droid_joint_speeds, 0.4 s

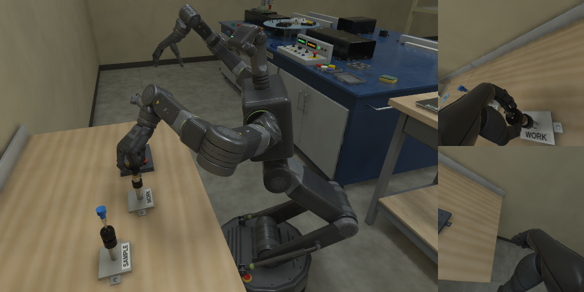R joints 133 51 -74 105 -88 104 -126, 451 -222 1153, 0 0 -100, 100 0 0, 96, tips 15 -12 123, 21 106 124, 4 106 125, -13 107 122, -28 104 102. L joints 146 63 -117 119 78 -101 97, 456 351 1001, 0 0 -100, -64 -77 0, 27, tips 15 -26 124, 23 -67 125, 6 -68 125, -10 -43 56, -22 -42 51. Torso joints 181. Camera 147 1084 1525, 6 -85 -52, -100 -6 -1

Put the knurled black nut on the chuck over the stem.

[0.00, 0.00, 0.00, 0.00, 0.00, 0.00, 0.00, 0.00, 0.000, 0.000, 0.000, 0.000, 0.000, 0.000, 0.000, 0.000, 0.000, 0.000, 0.000, 0.000, 0.000, 0.000, 0.000, -0.06, 0.02, -0.02, 0.04, -0.06, 0.04, 0.05, 0.87, -0.004, 0.002, 0.000, 0.000, 0.000, 0.000, 0.000, 0.000, 0.000, 0.000, 0.000, 0.000, 0.000, 0.000, 0.000, 0.000]
